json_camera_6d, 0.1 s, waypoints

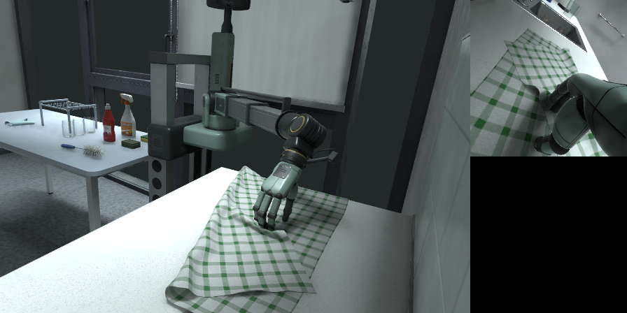R 102 154 747, -8 95 29, -66 16 -74, 51, tips 15 15 124, 21 81 125, 4 81 125, -13 77 122. Camera 1292, 7 -95 -30
{"arm": {"position": [0.102, 0.154, 0.747], "rotation": [0.751, 0.248, -0.613, -0.656, 0.165, -0.737], "gripper": 0.051, "thumb": [0.015, 0.015, 0.124], "index": [0.021, 0.081, 0.125], "middle": [0.004, 0.081, 0.125], "ring": [-0.013, 0.077, 0.122]}}

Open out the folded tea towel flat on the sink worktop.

{"arm": {"position": [0.097, 0.158, 0.744], "rotation": [0.745, 0.256, -0.616, -0.661, 0.159, -0.733], "gripper": 0.070, "thumb": [0.015, 0.002, 0.124], "index": [0.021, 0.088, 0.125], "middle": [0.004, 0.089, 0.125], "ring": [-0.013, 0.083, 0.122]}}
